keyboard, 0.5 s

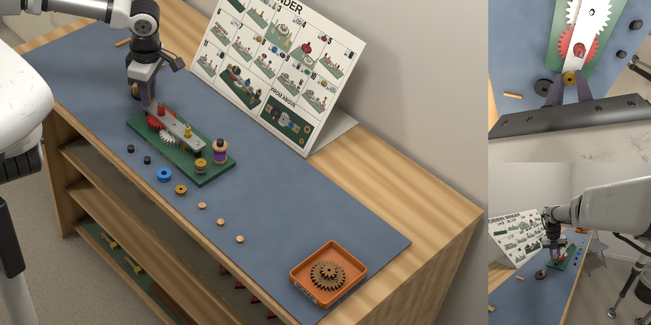R -164 1153 1311, 0 100 0, -29 0 -96, 22. Base. Camera 1235, 4 72 69, 100 -5 0

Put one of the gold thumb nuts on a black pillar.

> f3 e3 x6
